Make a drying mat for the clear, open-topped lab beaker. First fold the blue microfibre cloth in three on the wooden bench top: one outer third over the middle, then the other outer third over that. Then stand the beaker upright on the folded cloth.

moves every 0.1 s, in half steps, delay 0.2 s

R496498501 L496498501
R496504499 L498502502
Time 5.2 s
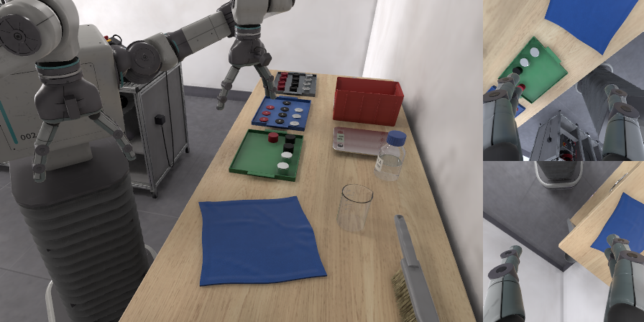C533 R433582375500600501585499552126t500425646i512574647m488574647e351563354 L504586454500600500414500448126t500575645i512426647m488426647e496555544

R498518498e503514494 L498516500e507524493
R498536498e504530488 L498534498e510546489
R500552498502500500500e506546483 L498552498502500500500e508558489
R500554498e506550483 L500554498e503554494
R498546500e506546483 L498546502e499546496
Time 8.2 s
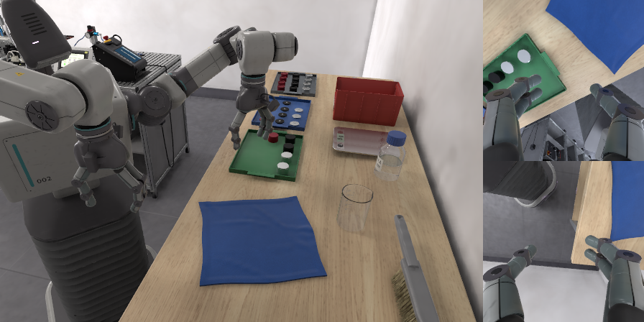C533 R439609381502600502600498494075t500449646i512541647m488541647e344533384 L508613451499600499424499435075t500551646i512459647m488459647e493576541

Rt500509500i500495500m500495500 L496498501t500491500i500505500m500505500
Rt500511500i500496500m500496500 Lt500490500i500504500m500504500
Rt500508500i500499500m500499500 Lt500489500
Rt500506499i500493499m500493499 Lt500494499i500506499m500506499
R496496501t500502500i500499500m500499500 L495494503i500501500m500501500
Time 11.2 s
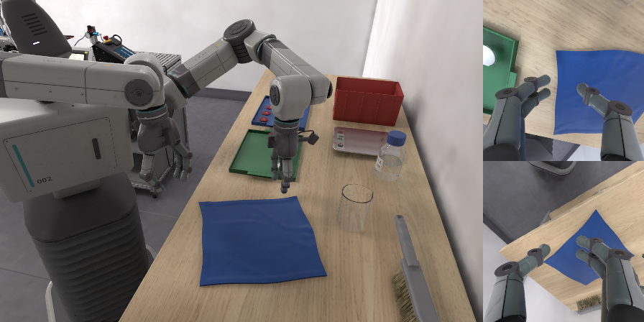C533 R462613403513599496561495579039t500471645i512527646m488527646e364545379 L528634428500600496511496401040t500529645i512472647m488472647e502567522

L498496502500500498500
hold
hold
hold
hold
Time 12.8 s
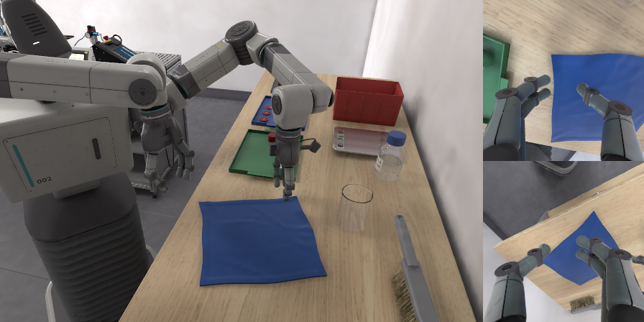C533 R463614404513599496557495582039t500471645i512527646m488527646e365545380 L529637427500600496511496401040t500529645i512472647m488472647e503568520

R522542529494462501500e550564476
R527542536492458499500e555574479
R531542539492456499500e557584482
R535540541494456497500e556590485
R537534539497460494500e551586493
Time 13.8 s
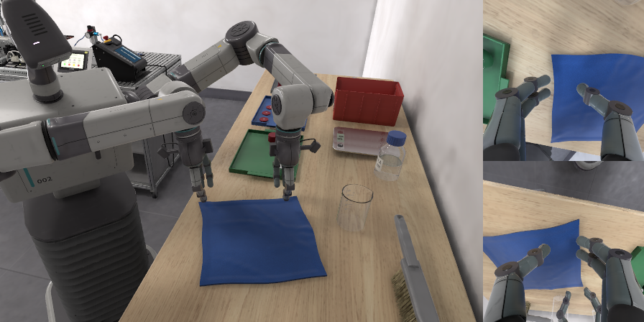C533 R479632420519598496499504600040t500471645i512528646m488528646e388580373 L529637427500600496511496401040t500529645i512472647m488472647e503568520

R509504509501492496500e513532506
R503502505e508520503
Re502504502
hold
hold
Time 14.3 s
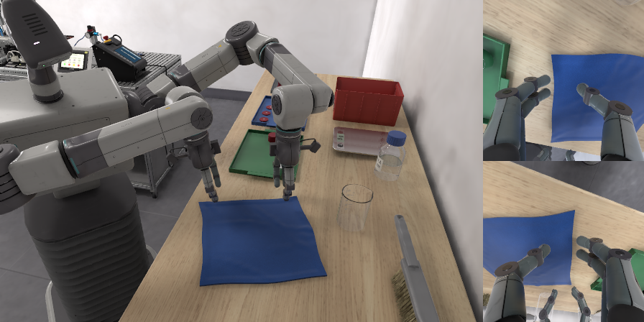C533 R484635423523597499489504599040t500471645i512528646m488528646e392590374 L529637427500600496511496401040t500529645i512472647m488472647e503568520

R498520498498500502500 L496514501
R499542496 L496532499498500500500
R499548496500500502500 L496540501
R499538496500500502500 L498534502
R496520497 L496518501
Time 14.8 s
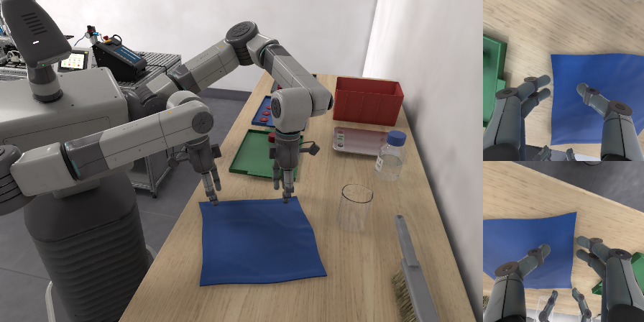C533 R484639423522598498489505599040t500471645i512528646m488528646e392592374 L528640426500600495511495401040t500529645i512472647m488472647e503569520

hold
hold
hold
Rt500502500i500498500m500497500 Lt500497500i500503500m500503500
Rt500505500i500495500m500495500 Lt500495500i500505500m500505500
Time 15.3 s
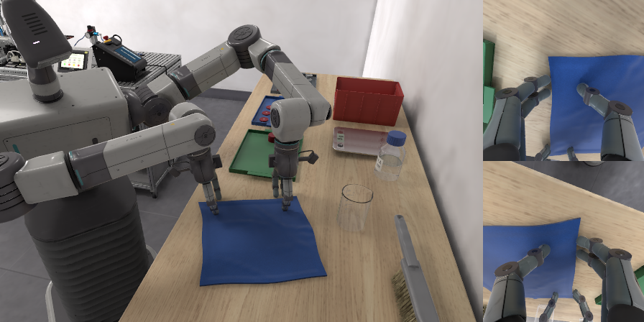C533 R484645422521598498488505599039t500471645i512527646m488528646e392594373 L528645426500600495511495401040t500529645i512472647m488472647e504571520

hold
Rt500505500i500495500m500495500 Lt500495500i500505500m500505500
Rt500505500i500495500m500495500 Lt500495500i500505500m500505500
Rt500505500m500495500 Lt500495500i500505500m500505500
Rt500505500i500496500m500495500 L498500502t500495500i500505500m500505500
Rt500505500i500495500m500495500 L498502502t500495500i500505500m500505500
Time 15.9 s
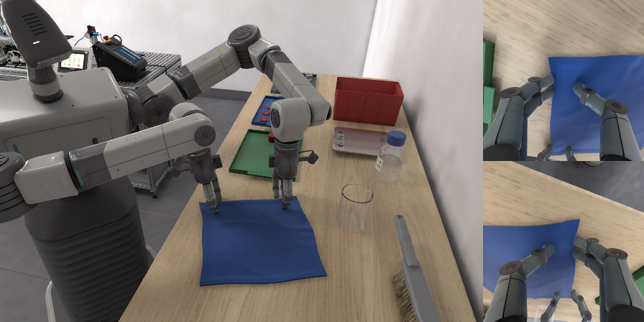C533 R484645422521598498488505599028t500477645i512522646m488521646e392594373 L528645426500600495511495401028t500523645i512478647m488478647e504571520

R498498502t500504500m500495500 L498506502t500495500i500505500m500505500
R498500502t500504500i500495500m500495500 L496506501t500495500i500505500m500505500
R498504500t500504500i500495500m500495500 L496506501t500495500i500505500m500505500
R500506500t500504500m500495500 Lt500495500i500505500m500505500
R500506498t500505500i500496500m500495500 Lt500495500i500505500m500505500
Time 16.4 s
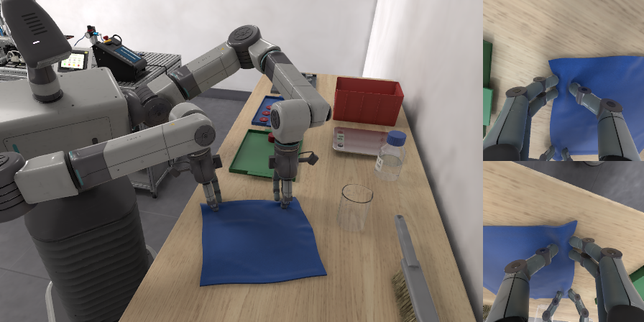C533 R484645422521598498488505599014t500484645i512516646m488514647e392594373 L528646426501600494511494401014t500517645i512485646m488485646e505571520

Rt500505500i500496501m500495500 Lt500501500i500505500m500505500
Rt500505500m500495500 Lt500501500i500505500m500505500
Rt500505500i500497501m500495500 Li500505500m500505500
Rt500505500i500496501m500495500 Li500505500m500505500
Rt500506500m500494500 Li500505500m500505500
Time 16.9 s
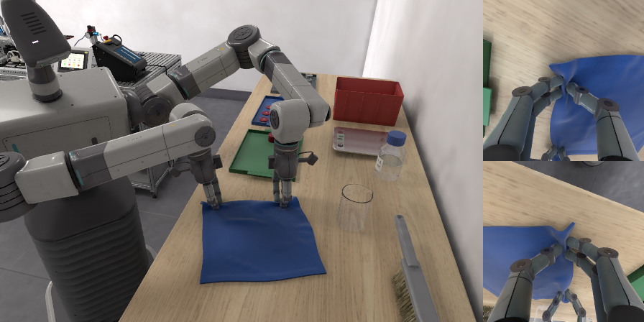C533 R484645423521598498488504599004t500489645i512512646m488509647e393594374 L528646426501600494511494401005t500513645i512491647m488491647e505571519

Rt500506499i500495500m500494499 Li500505500m500505500
Rt500502499i500494500 Lt500498499i500502499m500502499
Lt500491497i500507497m500507497
R499506496i500494500 Lt500485494i500511494m500511494
Ri500494500 Lt500483493i500513494m500512494
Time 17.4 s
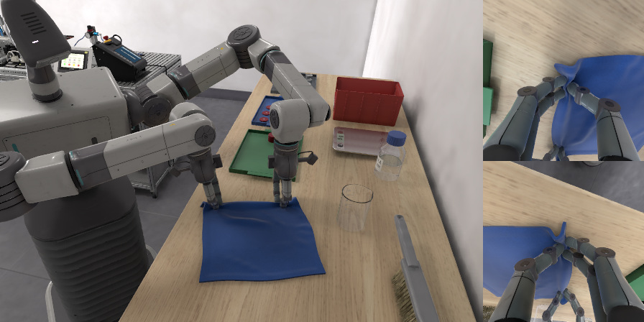C533 R484645423521598499488504599000t500492647i512510647m488505648e393594374 L528646426501600494511494401001t500515645i512496647m488496647e505571519

Ri500493500 Li500512494
Ri500493499
Ri500492499
R499504496t500509496i500493497m500493497 L497502504
R499502494t500515493i500489495m500489495 L497498504
R499496496t500520490i500485493m500485493 L499494504
R496490497i500486493 L499490504
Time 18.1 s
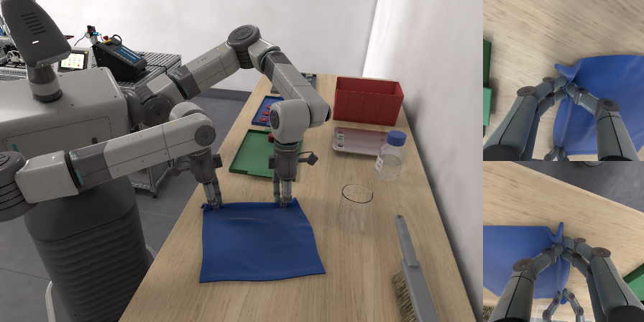C533 R484645422521598498488504599000t500491647i512506648m488503647e393594374 L528646426501600494511494401000t500512645i512497646m488497646e505571519

R496484499 L498484502
R494480499t500513494i500489495m500493497 L498480500
R496484499t500509496i500492497m500497498 L498484500
hold
L498496502
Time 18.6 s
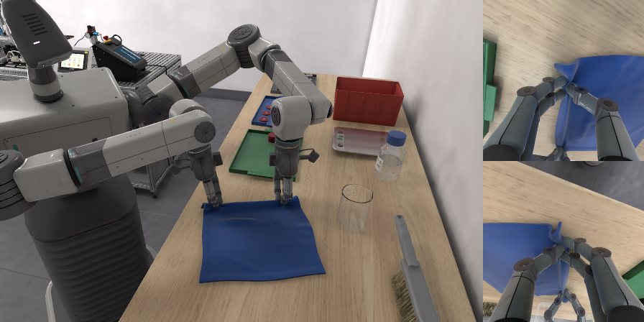C533 R484643422521598498488505599000t500492646i512506647m488498646e392593374 L529644426500600495511495401000t500512645i512497646m488497646e504570519

R496498501
R496494499502500500500 L496492499
R499480492510502501500 L495478491508502499500
R501466480520502503500 L496462481518502500500
R501462464528500502500 L497456465526500502500
R503468452532500502500 L498462453530500504500
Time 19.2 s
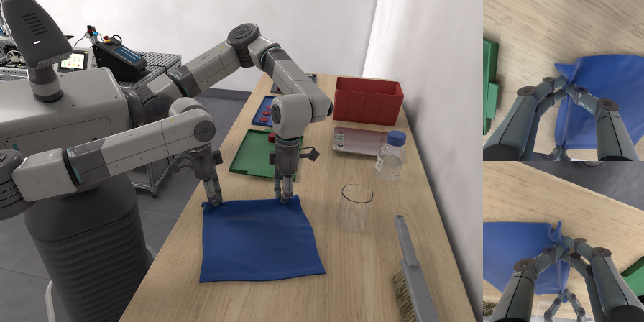C533 R484641421520598500489502599000t500492646i512507648m488499646e392593373 L529642426500600496511496401000t500512645i512497646m488497646e504568518

R504482444532500502500 L502476444532500504500
R504496442532500502500 L504490440534500503500e499484359
R503514448530500502500 L503510446530500502500e507512374
R502528458524500503500 L502526458526500502500e512532397
R501532476516500502500 L500532474518500502500e516538427
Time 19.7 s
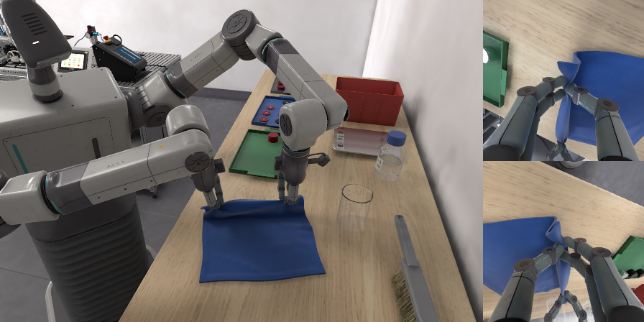C533 R486635410518595526489475596000t500492646i512507648m488499646e388600366 L529634414498597523510523403000t500511644i512496646m488497646e502556489

R500530488510500499500 L498530486510500501500e516538454
R498518498 L497518495e509522477
Le504512486
hold
R496498499
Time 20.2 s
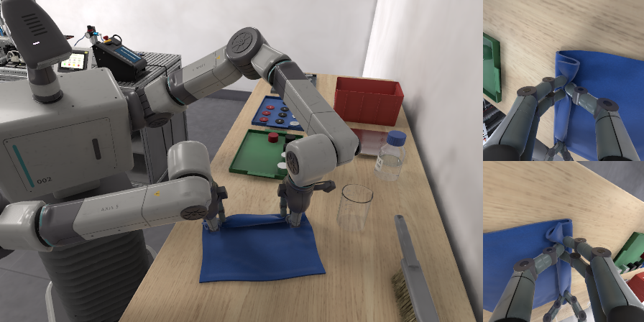C533 R487642403517591539490462592000t500492646i512507648m488499646e386608364 L530641407495593537509537408000t500511644i512496647m488497646e506563474

hold
hold
R497498494 L497496492
R498496488 L496496483
R498496488 L496496485
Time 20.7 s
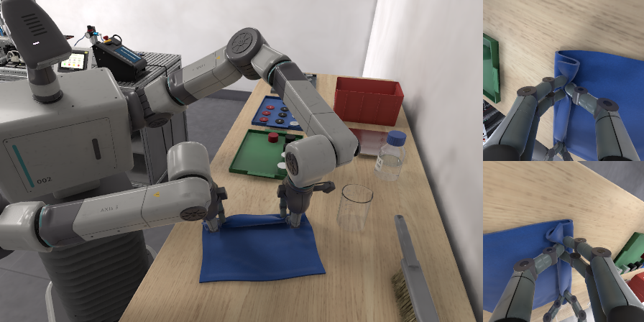C533 R487642403517591539490462592000t500492646i512507648m488499646e386608364 L530642407496593537510537408000t500511644i512496647m488497646e506563474

hold
hold
hold
L498496502
hold
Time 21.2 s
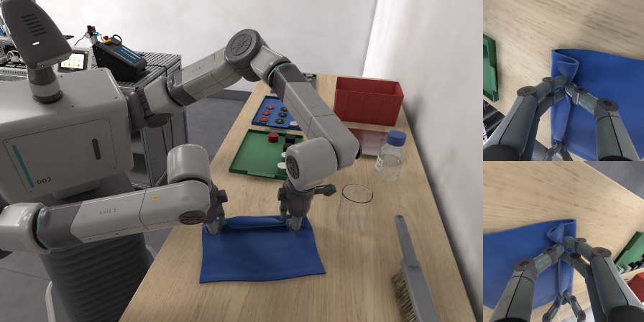C533 R487642401517591539490462592000t500492646i512507648m488499646e386608364 L530642404496593537510537408000t500511644i512496647m488497646e505563471

R496498499498500500500i500492496 L498496502496500499500t500487494i500512494
R496496499484500500500t500500498i500500498m500505500 L500498502484500498500t500495497i500502497m500501497
R496494499470500498500t500487500i500513499m500518501 L499498504470500496500t500509500i500486500m500485500
R496494501462500497500t500480500i500517499m500522501 L499498504464500495500t500517501i500479500m500482500
R494496497464500495500t500479500i500520499 L498496498464500495500t500519502i500476501m500475501
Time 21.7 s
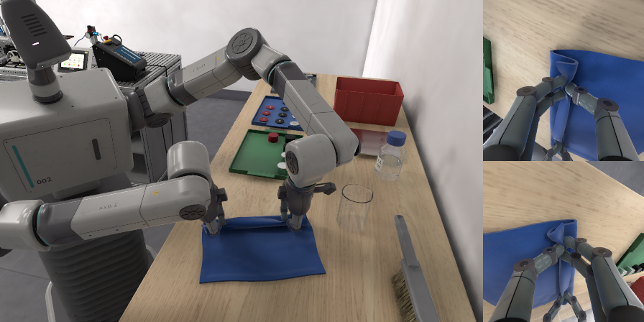C533 R487643401517592536490466593000t500492646i512507648m488500646e386607364 L530642404496594533510533406000t500511644i512496647m488497646e506563474

R495496479470500496500t500487500i500513500m500517500 L501496480470500496500t500513501i500484500m500483501
R497496459478500497500 L501496462476500497500t500505500i500492500m500491500
R501496446484500500500t500499500m500507500 L501494446484500498500t500501500i500498500
R504492440488500498500 L502492440490500499500
R504478440492500499500 L502478438492500499500
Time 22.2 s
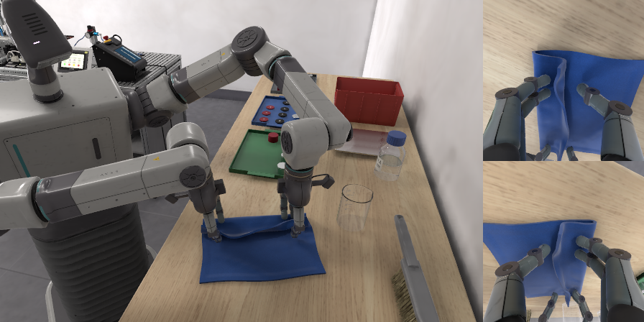C533 R487642396520598509489493599038t500471646i512527646m488525647e386598364 L531642400500600505510505401040t500529645i512472646m488472647e508565487

R502468444 L502470442
R502468442501500506500 L502468442500500500500
R502478440505500511500 L506476440504500501500e495520421
R502490444508500515500 L508490445506500501500e498534423
R501496452508500515500 L506500452506500501500e498536429
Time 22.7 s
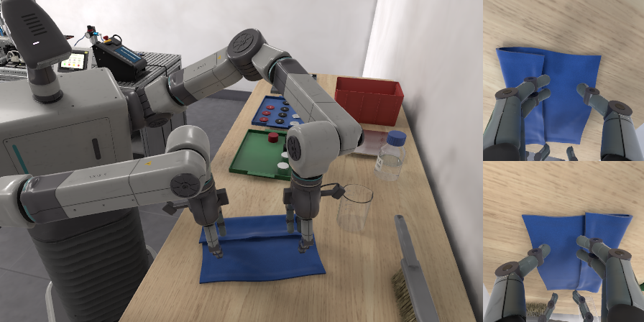C533 R488637379517598504489498599040t500471646i512528647m488528647e385594364 L533637383500600501511501401040t500529645i512472647m488472646e506564474

R498498473 L502502472e498526455
R495496493
hold
hold
R496498499500500500500
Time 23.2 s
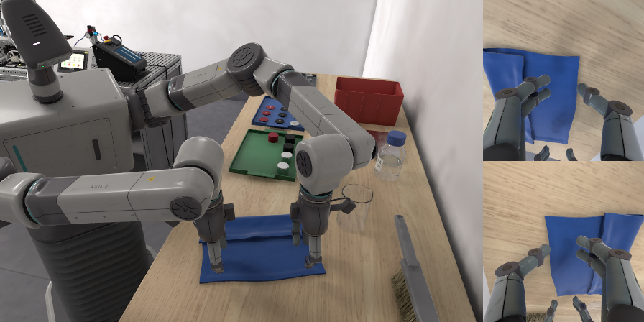C533 R489637371509599508489493599040t500471646i512528647m488528647e390594370 L534637375500600505510505401040t500529645i512472647m488472646e506569463

hold
hold
L496496499
hold
hold
hold
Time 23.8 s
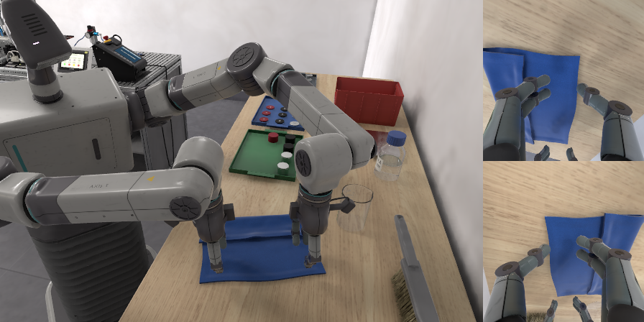C533 R489637371509599508489493599040t500471646i512528647m488528647e390594370 L534637374500600504510504401040t500529645i512472647m488472646e506569463

R498518500500502502500 L496516499e506520489
R501536496497504506500 L496532497500502500500e512534489
R501542494497504506500 L499540496500504500500
R501534494497502506500 L499530496500504500500
R497518495 L496516497
R496504499
